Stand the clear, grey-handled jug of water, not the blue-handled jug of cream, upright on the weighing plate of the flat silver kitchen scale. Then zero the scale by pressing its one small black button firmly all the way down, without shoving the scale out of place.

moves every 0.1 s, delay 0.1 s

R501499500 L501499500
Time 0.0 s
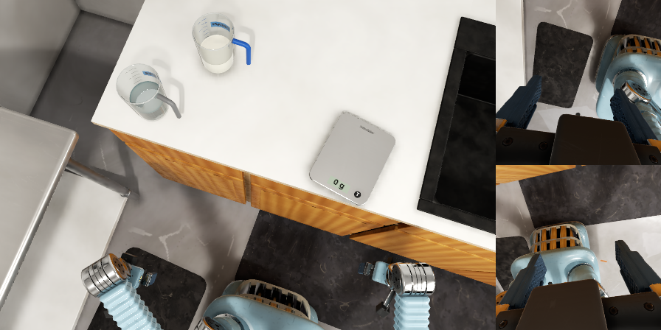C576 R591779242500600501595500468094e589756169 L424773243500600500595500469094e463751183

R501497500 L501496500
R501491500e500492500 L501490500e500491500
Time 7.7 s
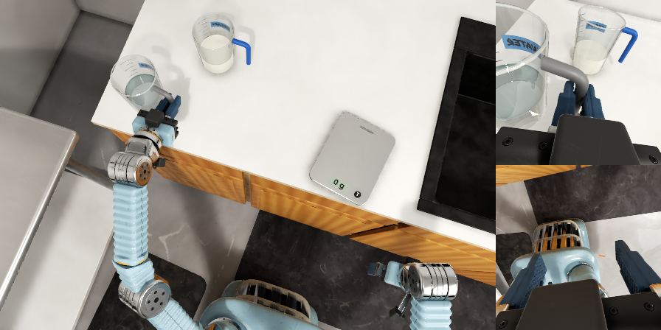C576 R591756242500600501595500468094e589732169 L454726350530538588595498469013e438746231

L512494498503501503500
L524491496503503503500
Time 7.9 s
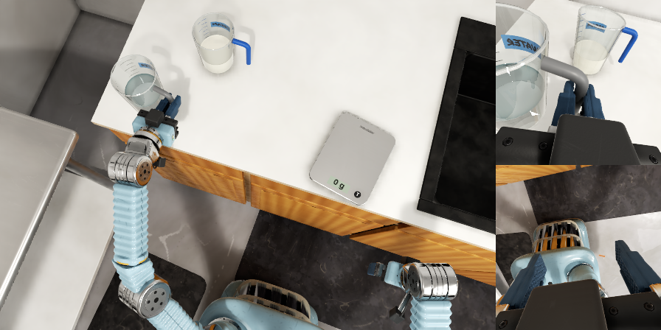C576 R591756242500600501595500468094e589732169 L454726350530538588595498469013e438746231

L533490495502505502500
L545488491501507501500e509499504
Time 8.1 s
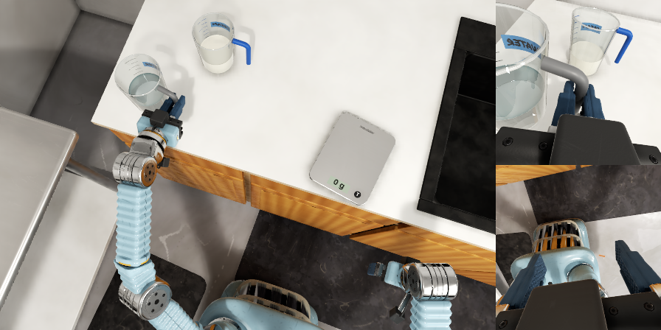C576 R591756242500600501595500468094e589732169 L458725350530537588594500467013e439745230

L554488489501509502500
L561488486501509502500
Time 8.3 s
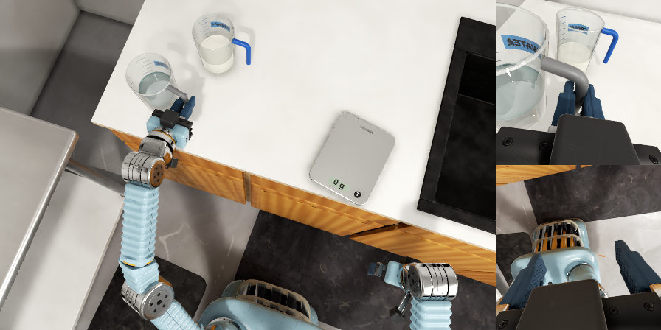C576 R591756242500600501595500468094e589732169 L466723349534537587593500464013e441744231

L565489485502510501500
L566491483502509501500
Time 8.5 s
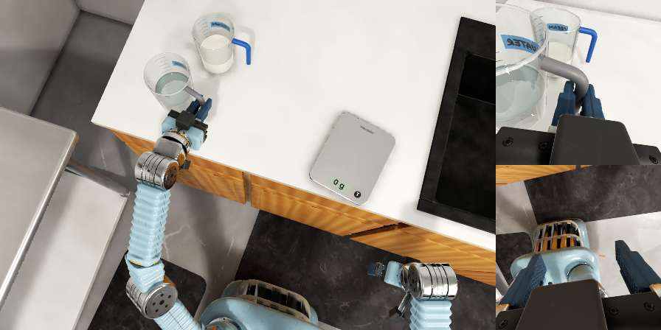C576 R591756242500600501595500468094e589732169 L477722346539537584591501458013e443744232

L564495482501509501500
L564496480501509501500
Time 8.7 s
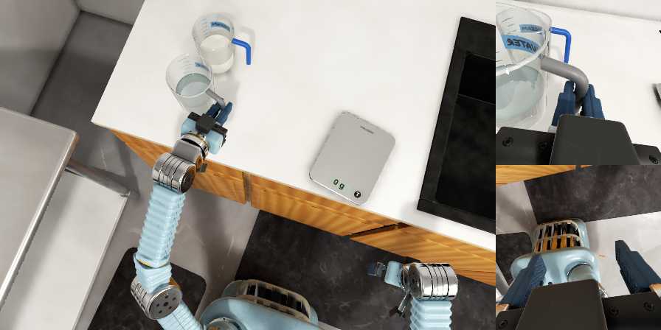C576 R591756242500600501595500468094e589732169 L490720343544537582588501452013e446743231

L565496479501510501500
L563496479502509501500
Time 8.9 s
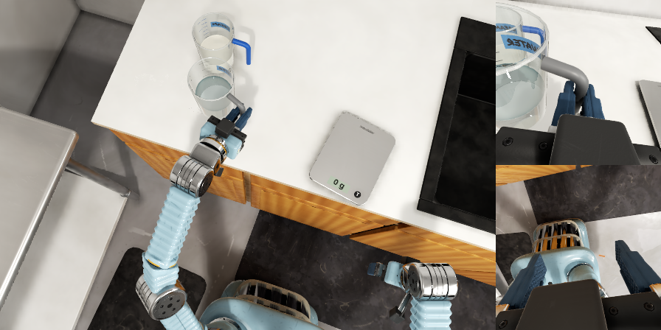C576 R591756242500600501595500468094e589732169 L502720340549537579585500447013e449742231

L563497477502509501500
L562498477502509501500
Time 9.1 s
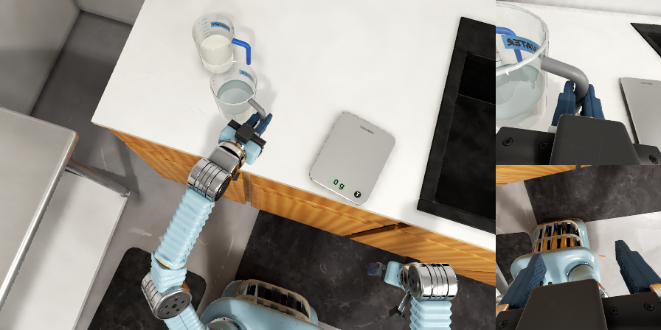C576 R591756242500600501595500468094e589732169 L514720336554537576582501442013e453742232

L563499477501509501500
L562499477501508501500
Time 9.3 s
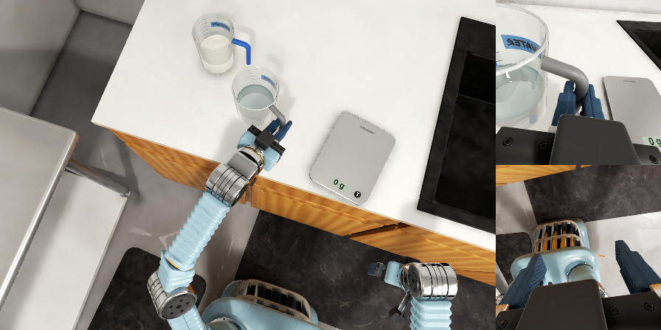C576 R591756242500600501595500468094e589732169 L526720331558537573578501438013e456741232

L561500475501508501500e522502507
L559502474502508501500e520502506
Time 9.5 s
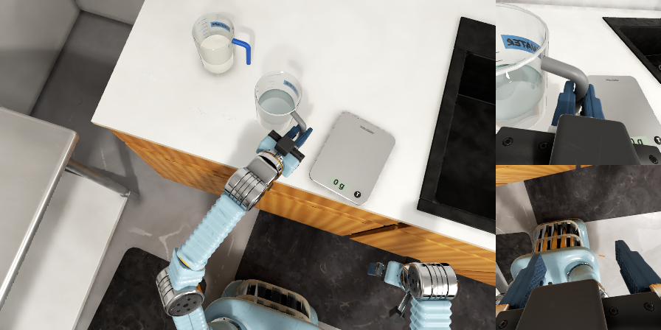C576 R591756242500600501595500468094e589732169 L535721328561537570575500434013e461742233

L560504472502508501500e522502504
L561504470502508501500
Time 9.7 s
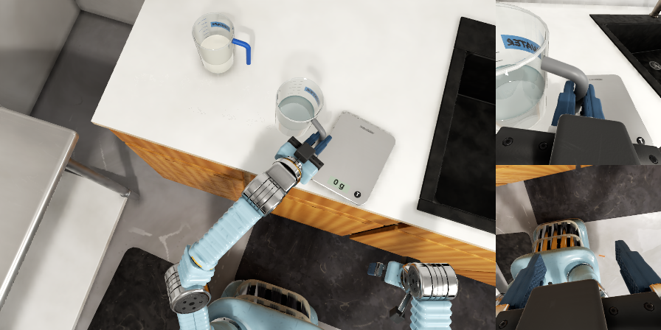C576 R591756242500600501595500468094e589732169 L549721323565537566571501430013e465742235

L559503470502508500500
L556502471501507500500
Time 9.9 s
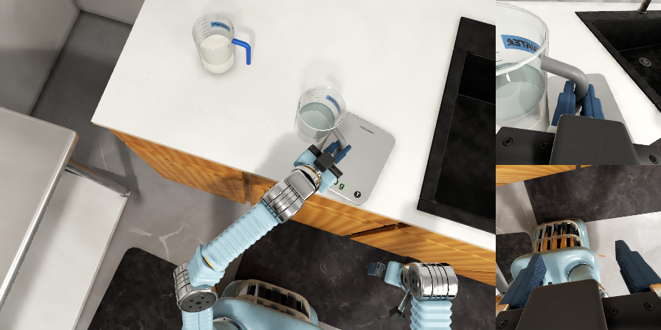C576 R591756242500600501595500468094e589732169 L561723317568537563567501426013e470742235

L550502474501506501500
L542502476502505501500
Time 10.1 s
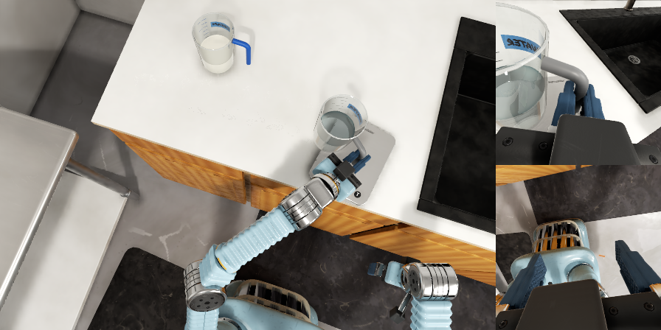C576 R591756242500600501595500468094e589732169 L570724313571537560564501423013e476743235

L532501481502504500500
L520500487
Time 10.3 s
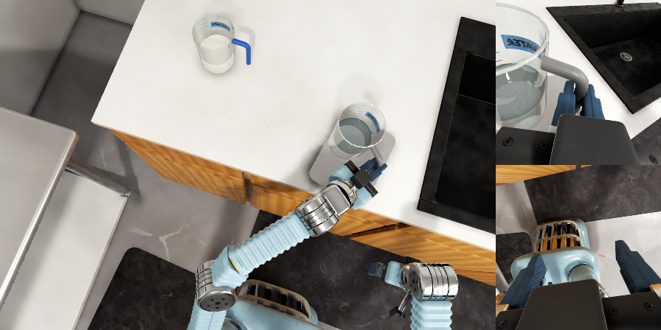C576 R591756242500600501595500468094e589732169 L581725307573538556561501420013e482744235

L513499491
L506499495502501501500
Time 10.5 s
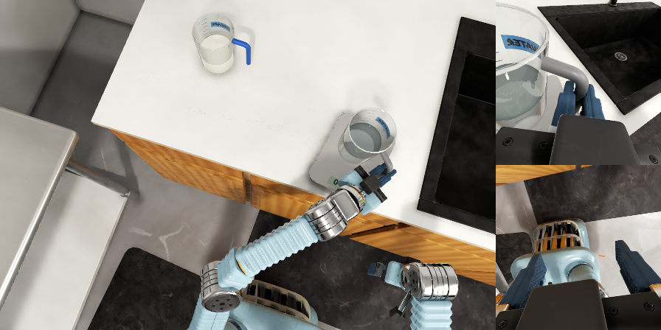C576 R591756242500600501595500468094e589732169 L586725304575537555559500419013e485744235

hold
hold
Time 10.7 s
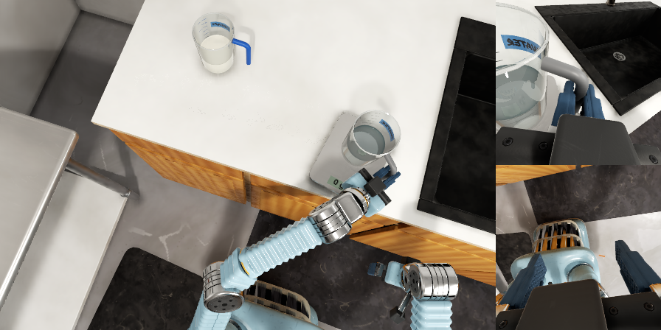C576 R591756242500600501595500468094e589732169 L588726303575537555559500419013e486744235

L499497499502500500500
hold
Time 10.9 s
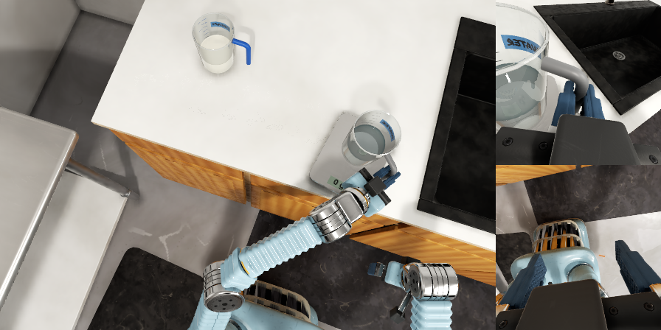C576 R591756242500600501595500468094e589732169 L588726303575538554558501419013e486744235

hold
hold
